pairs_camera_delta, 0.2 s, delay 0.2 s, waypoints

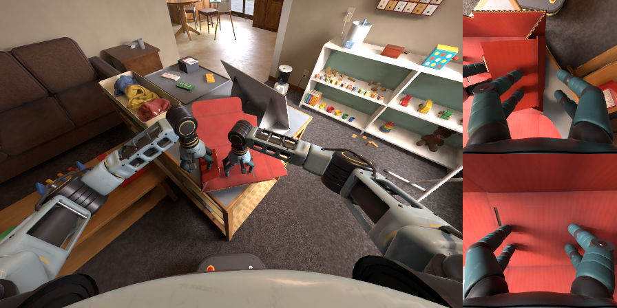R 30 66 678, 0 60 80, -98 15 -12, 85, tips 18 -50 131, 19 51 131, -19 51 131, -19 -50 131. L -126 42 594, 4 59 81, -98 18 -9, 51, tips 19 33 131, 19 -34 131, -19 -35 132, -19 33 131. Base. Head -3 53. Camera 1415, 0 -61 -80

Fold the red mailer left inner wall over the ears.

R: position x=+1 y=+3 z=+3 rotation rx=-0.1 ry=+0.0 rz=-0.6 grip=-1 thumb thumb_x=+1 thumb_y=+0 thumb_z=+1 index index_x=+0 index_y=+0 index_z=+1 middle middle_x=+0 middle_y=+0 middle_z=+0 ring ring_x=+0 ring_y=-1 ring_z=+0 | L: position x=-4 y=+5 z=+6 rotation rx=-0.6 ry=-1.4 rz=+1.0 grip=+1 thumb thumb_x=+0 thumb_y=+0 thumb_z=+0 index index_x=+0 index_y=+0 index_z=+0 middle middle_x=+0 middle_y=+0 middle_z=+0 ring ring_x=+0 ring_y=+0 ring_z=+0 | base forward=+0 left=+0 turn_left=+0.0 | head pan=+1.0 tilt=-0.1
